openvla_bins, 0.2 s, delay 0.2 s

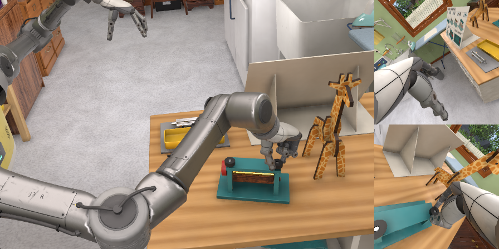R 227 94 994, 8 83 55, 82 -37 44, 11, tips 15 32 134, 16 70 135, 7 49 68, -11 47 60. L -214 -317 1402, 8 83 55, -98 16 -10, 104, tips 9 10 133, 25 -112 135, 6 -113 135, -11 -113 131. Camera 758, -8 -83 -55

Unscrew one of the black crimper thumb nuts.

128 128 128 122 89 101 0 128 128 128 128 128 128 128 128 128 128 128 128 128 128 128 128 128 128 255 128 128 128 128 128 128 128 128 128 128 128 128
